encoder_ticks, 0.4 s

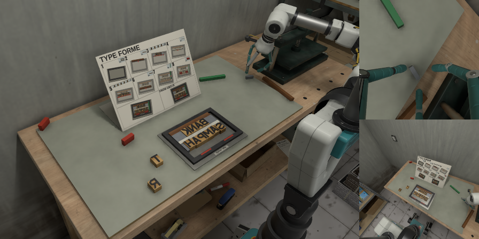R joints 99 75 -89 101 -103 83 -69, 564 -430 76, 30 -14 -94, 6 -98 17, 59, tips 0 -36 200, 31 18 199, -31 18 199. Torso joints 314. Base. Camera -118 701 854, 53 -52 -67, -66 -75 5
3172,2904,1037,3199,873,2997,1266,59,0,-36,200,31,18,199,-31,18,199,314,0,0,2048

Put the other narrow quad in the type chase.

3139,2904,1027,3182,857,2948,1261,60,0,-36,200,31,19,199,-31,18,199,314,0,0,2048
